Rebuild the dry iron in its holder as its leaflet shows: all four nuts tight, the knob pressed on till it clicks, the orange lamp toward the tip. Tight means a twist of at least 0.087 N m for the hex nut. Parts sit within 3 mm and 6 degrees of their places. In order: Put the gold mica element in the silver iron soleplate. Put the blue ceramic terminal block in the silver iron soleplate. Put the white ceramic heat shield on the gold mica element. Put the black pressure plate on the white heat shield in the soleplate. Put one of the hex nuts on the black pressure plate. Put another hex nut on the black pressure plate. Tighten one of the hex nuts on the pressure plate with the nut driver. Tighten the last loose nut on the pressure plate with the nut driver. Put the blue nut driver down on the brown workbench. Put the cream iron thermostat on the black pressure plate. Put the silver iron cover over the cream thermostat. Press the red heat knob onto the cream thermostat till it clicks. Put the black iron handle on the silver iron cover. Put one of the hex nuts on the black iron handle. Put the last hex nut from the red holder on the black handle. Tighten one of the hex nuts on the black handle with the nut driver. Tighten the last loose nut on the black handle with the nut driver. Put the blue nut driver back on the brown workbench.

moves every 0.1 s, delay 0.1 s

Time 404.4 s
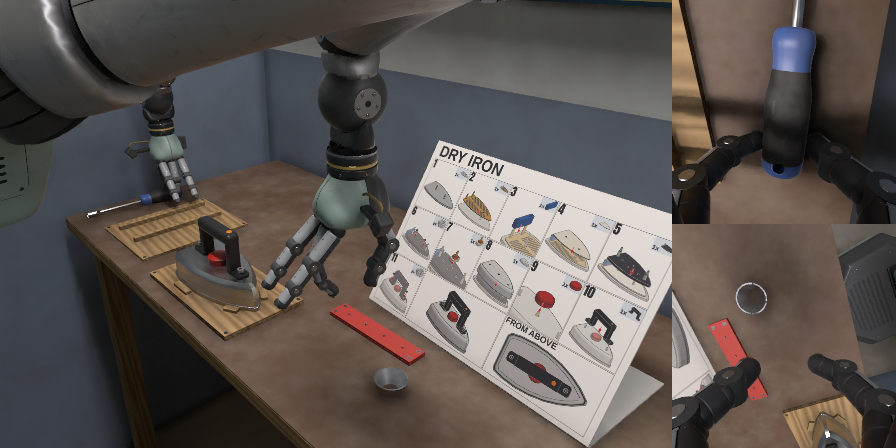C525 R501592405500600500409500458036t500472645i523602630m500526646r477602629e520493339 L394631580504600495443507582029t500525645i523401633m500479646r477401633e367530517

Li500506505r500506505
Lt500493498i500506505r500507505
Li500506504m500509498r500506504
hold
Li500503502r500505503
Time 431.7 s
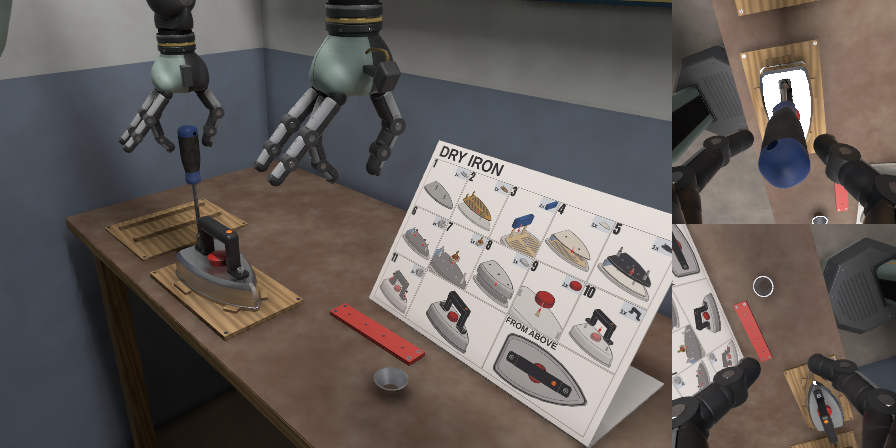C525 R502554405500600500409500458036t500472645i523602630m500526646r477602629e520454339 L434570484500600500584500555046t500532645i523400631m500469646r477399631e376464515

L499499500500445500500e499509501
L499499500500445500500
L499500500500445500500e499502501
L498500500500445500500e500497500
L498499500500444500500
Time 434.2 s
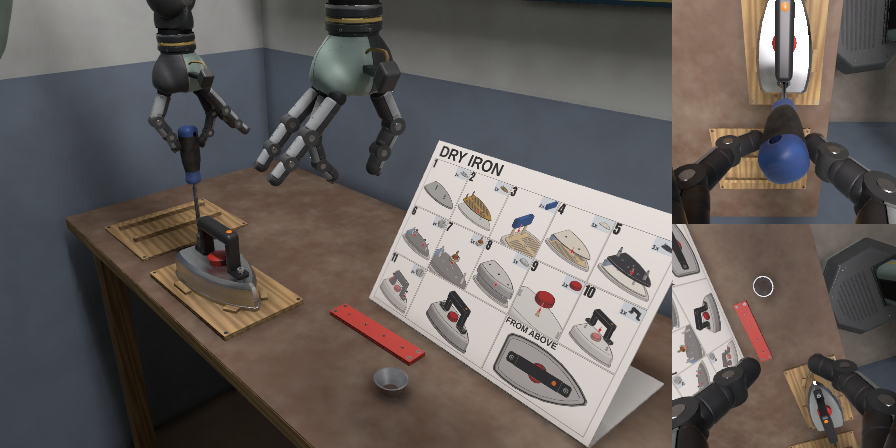C525 R502554405500600500409500458036t500472645i523602630m500526646r477602629e520454339 L434570485500600500420500440028t500523645i523403634m500478646r477402633e374470516

Lt500471486i500504503m500542476r500507505
Lt500472487i500503502r500507505
hold
Li500501500r500505503
L498499499500504500500
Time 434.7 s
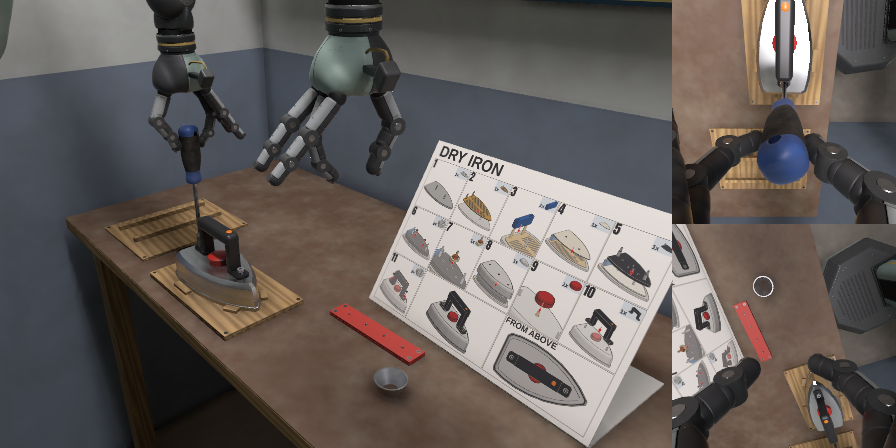C525 R502554405500600500409500458036t500472645i523602630m500526646r477602629e520454339 L434570485500600500420500440027t500522644i523413641m500478646r477410639e374470516

L498499499500523500500r500504502
L499499500500544500500r500504502
L499499500500553500500r500504502e504489498
L499499499500555500500r500505502
L498499499500556500500
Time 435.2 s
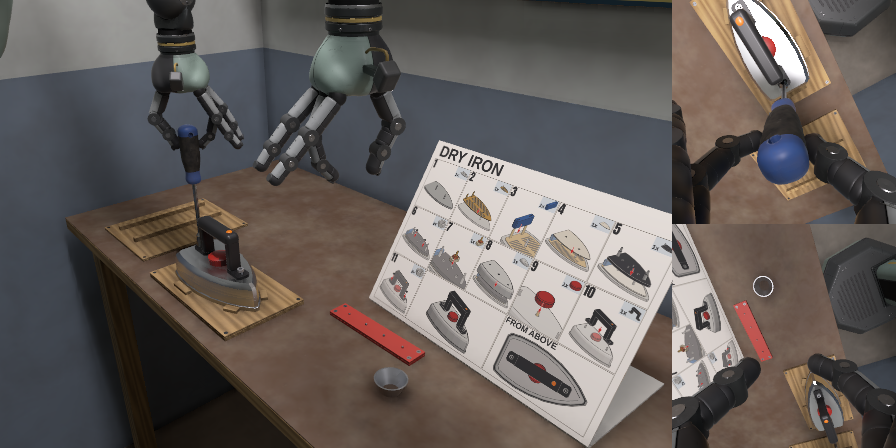C525 R502554405500600500409500458036t500472645i523602630m500526646r477602629e520454339 L434570485500600500400500501027t500522644i523416643m500478646r477417643e375468516

L498499500500555500500r500504502e503489498
L498499500500555500500
L499499500500555500500
L499499500500555500500e504489497
L498499500500555500500
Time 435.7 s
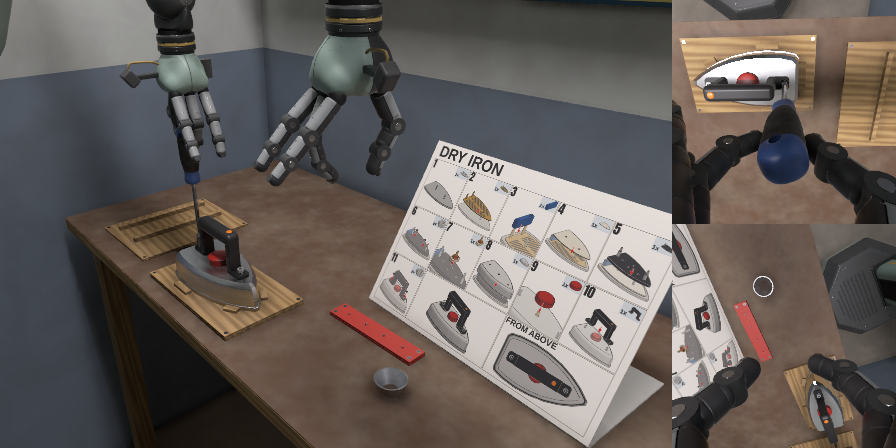C525 R502554405500600500409500458036t500472645i523602630m500526646r477602629e520454339 L434570484500600500450500587027t500522644i523416643m500478646r477421645e376463514

L498499500500556500500
L499499499500555500500e507488495
L499499500500555500500
L499499500500555500500
L498499499500555500500e507488494
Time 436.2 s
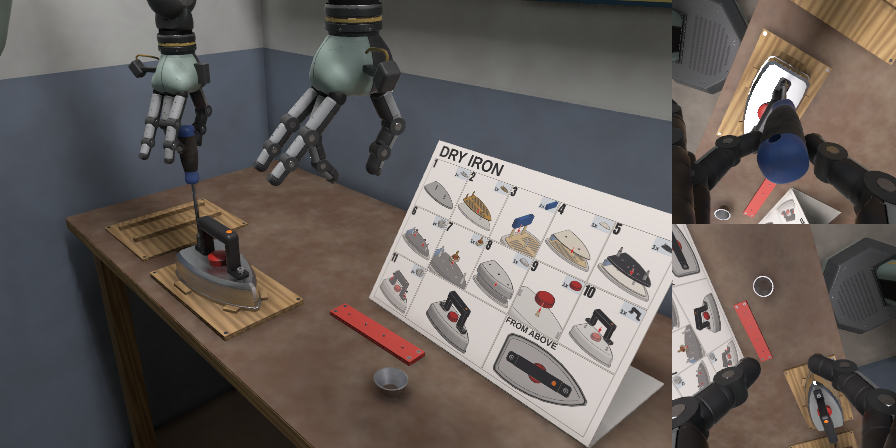C525 R502554405500600500409500458036t500472645i523602630m500526646r477602629e520454339 L434570484500600499551501586027t500522644i523416643m500478646r477421645e379456512

L498498499500555500500
L498498500500555499500
L498499500500555499500e499498500
L498499500500555500500
L499498500500555500500e500503501
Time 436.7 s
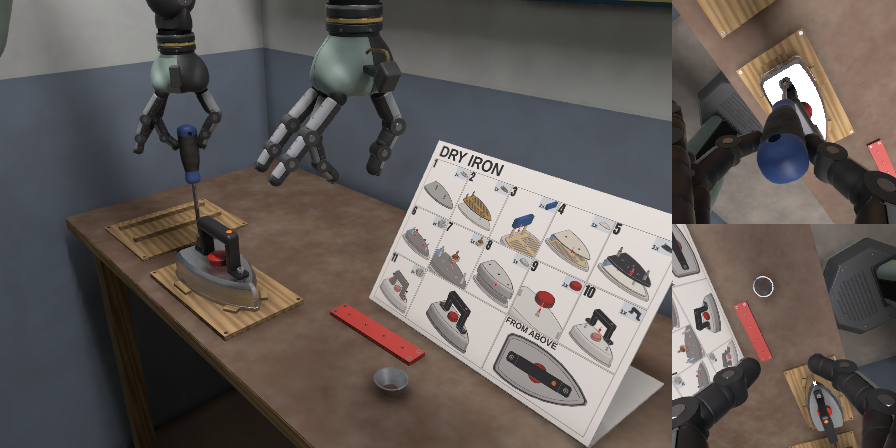C525 R502554405500600500409500458036t500472645i523602630m500526646r477602629e520454339 L434570484500600500600500499027t500522644i523416643m500478646r477421645e381451510

L499499500500555500500
L498499500500555500500e501498499
L499499499500555500500e501501500
L499499499500555500500
L498499500500556500500e500504501
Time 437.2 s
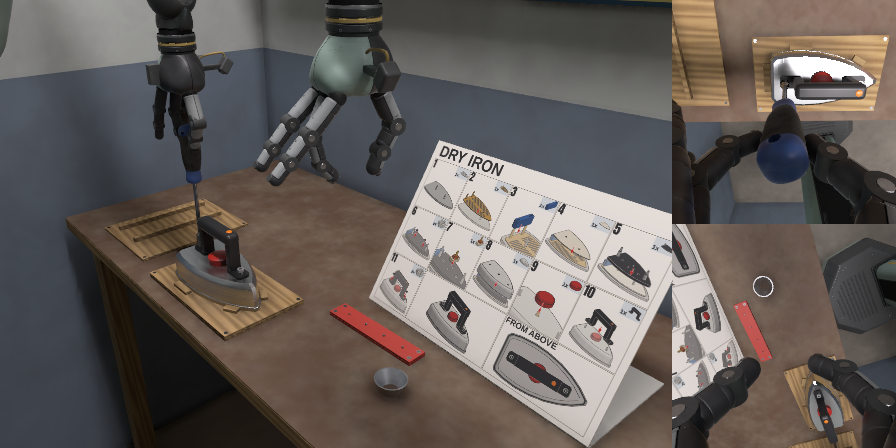C525 R502554405500600500409500458036t500472645i523602630m500526646r477602629e520454339 L434570485499600500550500413027t500522644i523416643m500478646r477421645e381451510

L498499499500555499500
L498499500500555499500
L498499500500552500500
L498499500500532500500
L499499500500511500500
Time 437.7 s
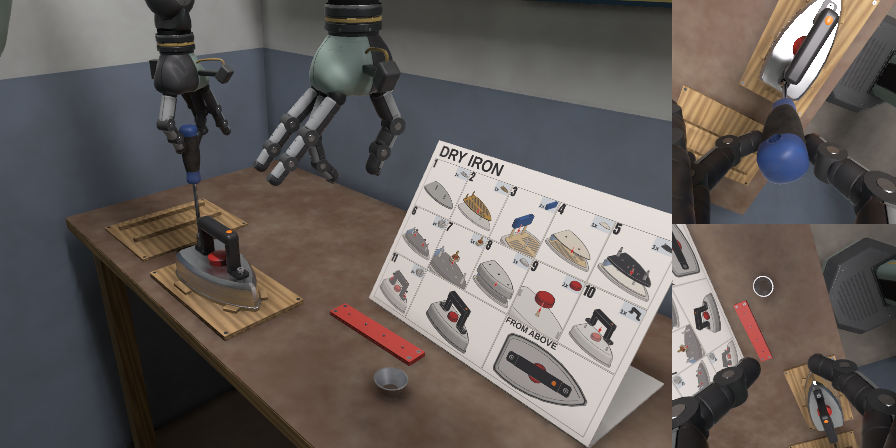C525 R501554405500600500409500458036t500472645i523602630m500526646r477602629e520454339 L434570485500600500455500411027t500522644i523416643m500478646r477421645e382449509

Lt500475489i500496497m500539479r500502500
Lt500481493i500497498m500532486r500503501
Lt500488496i500498499m500521492
Lt500496499i500499499m500508498r500499500
Lt500500499i500499499m500501500r500498499
Lt500500499m500499500
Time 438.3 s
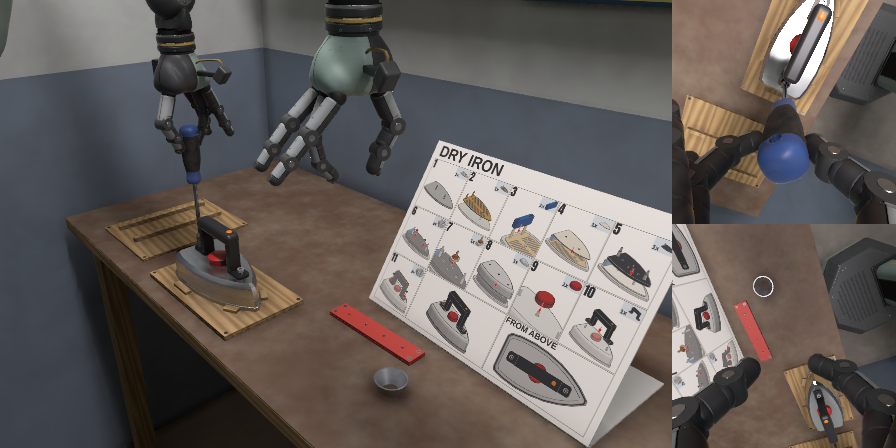C525 R502554405500600500409500458036t500472645i523602630m500526646r477602629e520454339 L434570485500600500452500412028t500523645i523416643m500477646r477424646e382449508

hold
Lt500500499r500499500
Lt500503500i500496498m500498499r500495498
Lt500508501i500492495m500494500r500490495
Lt500509501i500488492m500492500r500485491
Lt500506500i500490492m500495500r500485491
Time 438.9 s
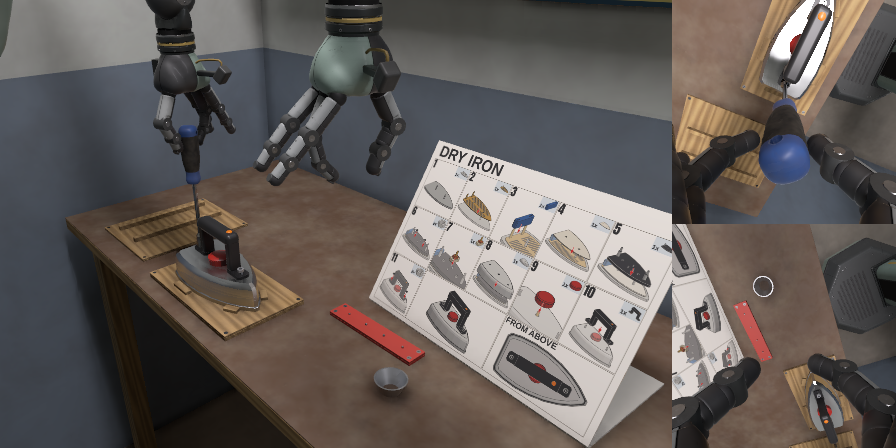C525 R502554405500600500409500458036t500472645i523602630m500526646r477602629e520454339 L434570485500600500452500412039t500528644i523410639m500472646r477415642e382449508

Lt500503500i500493495m500498500r500487491
Lr500491493
L498499499500496500500i500496497
L498499499500477500500i500495496r500496497
L499500500500456500500i500495495
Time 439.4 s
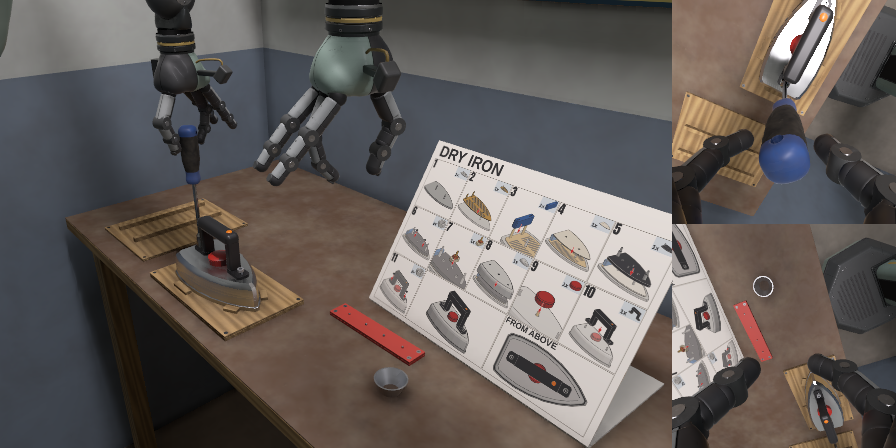C525 R502554405500600500409500458036t500472645i523602630m500526646r477602629e520454339 L434570485500600500458500409046t500533645i523402634m500469646r477399631e382449508

L499500500500447500500i500496496
L499500500500445500500i500497497
L498500500500445499500i500498498r500498498e495511505
L498500500500445499500r500498498
L499499499500445500500
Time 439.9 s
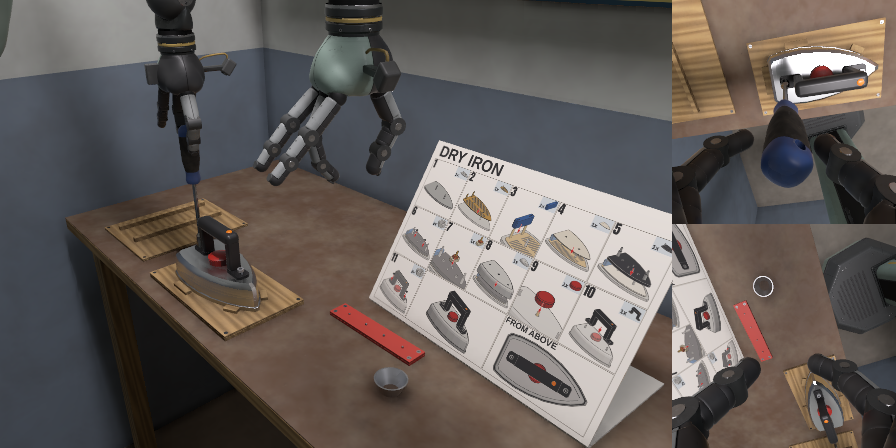C525 R502554405500600500409500458036t500472645i523602630m500526646r477602629e520454339 L434570485500600500554500416046t500533645i523402633m500469646r477399631e379455512

L498499499500444500500
L498499500500444500500i500498498e497510503
L498499500500445500500
L499499500500445500500
L499500499500445500500i500497498
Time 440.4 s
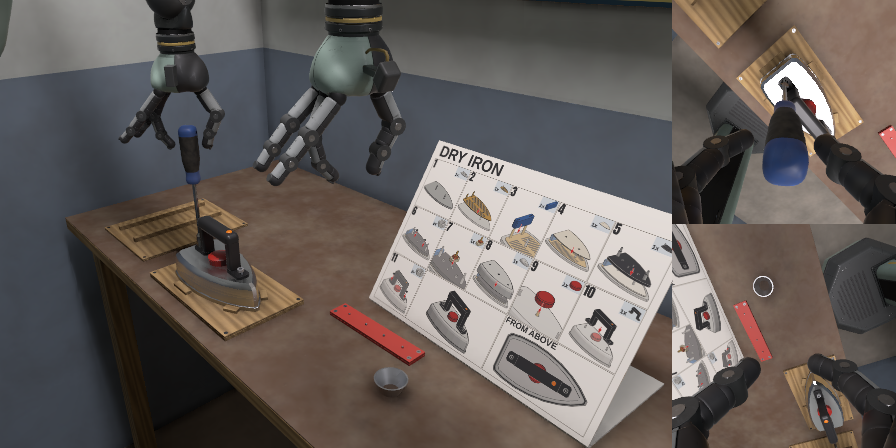C525 R502554405500600500409500458036t500472645i523602630m500526646r477602629e520454339 L434570485500600500600500505046t500533645i523404635m500469646r477399631e377461514

L499499499500445500500e500510501
L499499499500445500500i500496497
L499499500500445500500i500495496
L498500500500444500500
L498499500500445500500e500507500
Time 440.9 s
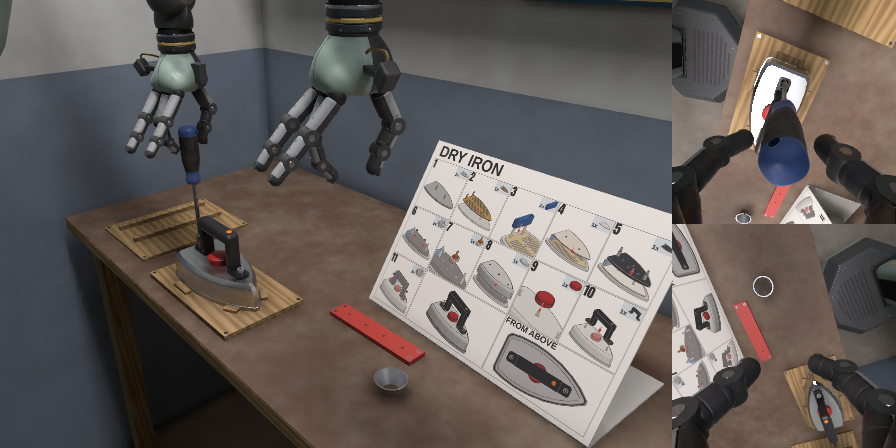C525 R502554405500600500409500458036t500472645i523602630m500526646r477602629e520454339 L434570484500600500546500589046t500533645i523399631m500469646r477399631e375467516

L498499500500445500500e502496499
L499498499500446500500
L499499499500445500500e499504501
L498500500500444500500e500500500
L499499500500445500500e502496499
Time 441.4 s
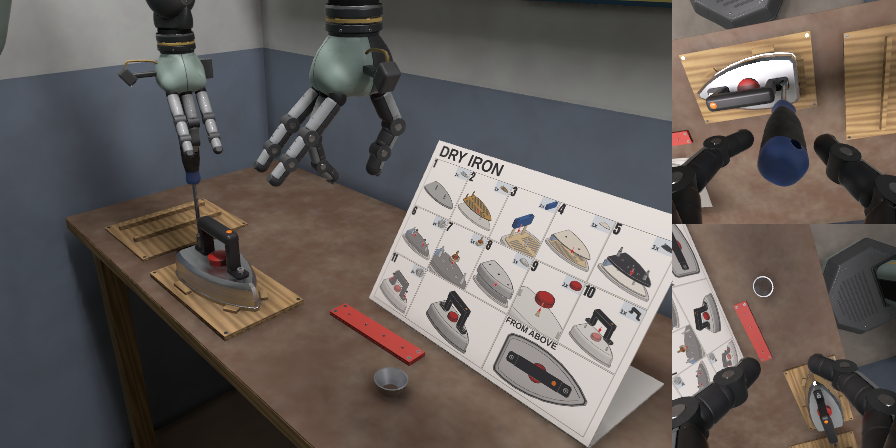C525 R502554405500600500409500458036t500472645i523602630m500526646r477602629e520454340 L434570484500600500446500584046t500533645i523397629m500469646r477399631e374469516

L498499500500445500500
L498500500500446500500e499504501
L498500500500444500500e502497499
L499499499500445500500
L499499499500445500500e499507501
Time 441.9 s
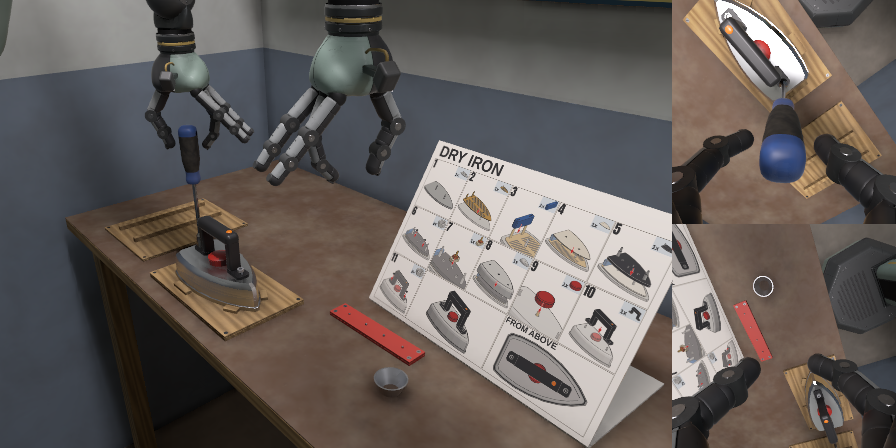C525 R501554405500600500409500458036t500472645i523602630m500526646r477602629e520454339 L434569485500600500400500495046t500533645i523397629m500469646r477399631e374468516

L498500500500448500500
L498500500500468500500
hold
hold
Lt500499500m500501500r500498498
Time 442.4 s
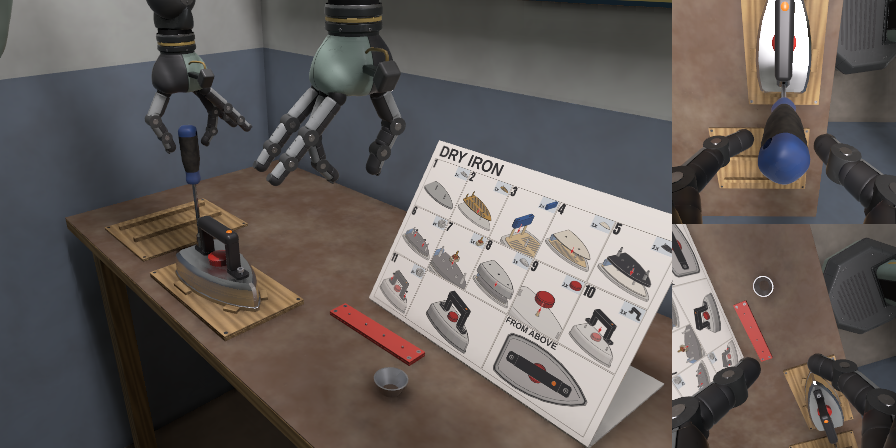C525 R501554405500600500409500458036t500472645i523602630m500526646r477602629e520454339 L434570485500600500420500440046t500533645i523397629m500469646r477399631e374471516

Lt500495500m500505500
Lt500492500m500508500
Lt500489500m500511500
Lt500488500m500511500
Lt500494498i500501501m500510497r500499499
Lt500485494i500504503m500525489r500501501
